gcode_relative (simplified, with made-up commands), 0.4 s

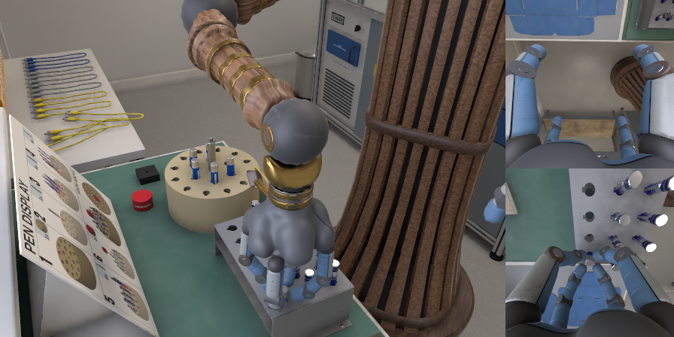R 781 -54 931, 0 0 -100, -19 98 0, 23, tips 0 -21 179, 21 0 178, 0 21 179, -22 0 179. L 701 295 1148, 0 0 -100, 20 -98 0, 195, tips 0 110 179, 110 0 179, 0 -110 179, -110 0 179. Camera 1230 142 1482, -72 -41 -56, -50 87 1

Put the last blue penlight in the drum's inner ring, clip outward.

T1 G91 G1 X-0.3 Y-0.1 Z-3.6 A0.0 B0.0 C0.0 S22.6
T2 G91 G1 X0.1 Y-0.1 Z0.0
